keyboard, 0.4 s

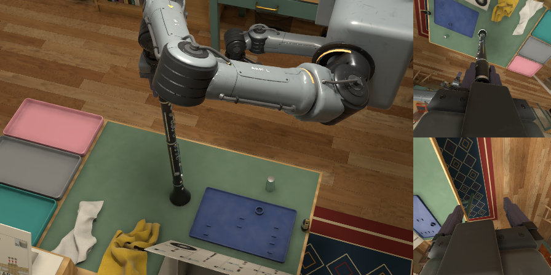R 52 1383 1231, 0 100 0, 31 0 95, 94. L -149 1015 884, 0 100 2, -99 -1 14, 30. Base. Camera 1592, -3 81 58, 100 4 0

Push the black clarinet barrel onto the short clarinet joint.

L> d1 r5 s1 z17
